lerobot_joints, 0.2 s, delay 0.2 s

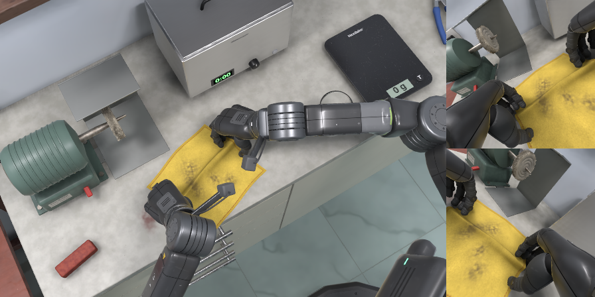R joints 114 10 -79 77 -105 70 -137, 616 87 16, -3 12 -99, 88 47 3, 38, tips 14 12 125, 21 63 126, 4 68 125, -12 66 122, -28 65 109. L joints 90 50 -45 114 58 -103 62, 557 246 15, 6 -11 -99, -97 -23 -3, 41, tips 15 -12 124, 21 -65 125, 4 -70 125, -12 -66 122, -28 -65 109. Torso joints 118. Camera 244 265 1103, 32 -14 -94, -50 -87 -4
{"right_j1.pos": 113.9, "right_j2.pos": 10.5, "right_j3.pos": -78.6, "right_j4.pos": 77.2, "right_j5.pos": -105.2, "right_j6.pos": 70.4, "right_j7.pos": -136.6, "right_grip.pos": 40, "right_thumb_x.pos": 14.4, "right_thumb_y.pos": 12.1, "right_thumb_z.pos": 124.7, "right_index_x.pos": 20.9, "right_index_y.pos": 63.3, "right_index_z.pos": 125.7, "right_middle_x.pos": 4.5, "right_middle_y.pos": 67.7, "right_middle_z.pos": 125.4, "right_ring_x.pos": -12.3, "right_ring_y.pos": 65.9, "right_ring_z.pos": 121.7, "right_little_x.pos": -27.9, "right_little_y.pos": 65.0, "right_little_z.pos": 108.9, "left_j1.pos": 90.1, "left_j2.pos": 50.2, "left_j3.pos": -44.6, "left_j4.pos": 114.1, "left_j5.pos": 58.0, "left_j6.pos": -102.7, "left_j7.pos": 61.8, "left_grip.pos": 42, "left_thumb_x.pos": 14.5, "left_thumb_y.pos": -11.9, "left_thumb_z.pos": 123.9, "left_index_x.pos": 20.8, "left_index_y.pos": -65.2, "left_index_z.pos": 125.4, "left_middle_x.pos": 3.9, "left_middle_y.pos": -69.8, "left_middle_z.pos": 124.8, "left_ring_x.pos": -12.3, "left_ring_y.pos": -65.7, "left_ring_z.pos": 121.6, "left_little_x.pos": -27.8, "left_little_y.pos": -65.5, "left_little_z.pos": 109.0, "t1.pos": 118.2}

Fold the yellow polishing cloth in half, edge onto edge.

{"right_j1.pos": 113.6, "right_j2.pos": 10.7, "right_j3.pos": -79.0, "right_j4.pos": 77.8, "right_j5.pos": -105.9, "right_j6.pos": 70.0, "right_j7.pos": -136.0, "right_grip.pos": 31, "right_thumb_x.pos": 14.5, "right_thumb_y.pos": 13.5, "right_thumb_z.pos": 124.9, "right_index_x.pos": 20.9, "right_index_y.pos": 53.7, "right_index_z.pos": 125.8, "right_middle_x.pos": 3.6, "right_middle_y.pos": 59.6, "right_middle_z.pos": 125.3, "right_ring_x.pos": -12.3, "right_ring_y.pos": 57.8, "right_ring_z.pos": 121.7, "right_little_x.pos": -27.0, "right_little_y.pos": 56.9, "right_little_z.pos": 108.9, "left_j1.pos": 89.6, "left_j2.pos": 50.4, "left_j3.pos": -44.8, "left_j4.pos": 114.4, "left_j5.pos": 57.8, "left_j6.pos": -102.4, "left_j7.pos": 62.0, "left_grip.pos": 34, "left_thumb_x.pos": 14.7, "left_thumb_y.pos": -13.3, "left_thumb_z.pos": 124.0, "left_index_x.pos": 20.8, "left_index_y.pos": -57.1, "left_index_z.pos": 125.5, "left_middle_x.pos": 3.8, "left_middle_y.pos": -64.2, "left_middle_z.pos": 125.7, "left_ring_x.pos": -12.3, "left_ring_y.pos": -57.6, "left_ring_z.pos": 121.6, "left_little_x.pos": -27.9, "left_little_y.pos": -57.3, "left_little_z.pos": 109.0, "t1.pos": 117.4}
